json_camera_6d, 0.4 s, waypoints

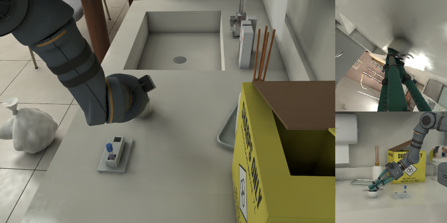R -77 -44 813, 11 -9 99, -1 100 9, 12. Base. Camera 540, -6 -76 -65
{"arm": {"position": [-0.077, -0.044, 0.813], "rotation": [0.994, 0.022, -0.109, -0.012, 0.996, 0.090], "gripper": 0.012}, "base": [0.000, 0.000, 0.000]}

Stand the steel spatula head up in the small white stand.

{"arm": {"position": [-0.081, -0.075, 0.779], "rotation": [0.994, 0.019, -0.111, -0.041, 0.980, -0.197], "gripper": 0.000}, "base": [0.000, 0.000, 0.000]}
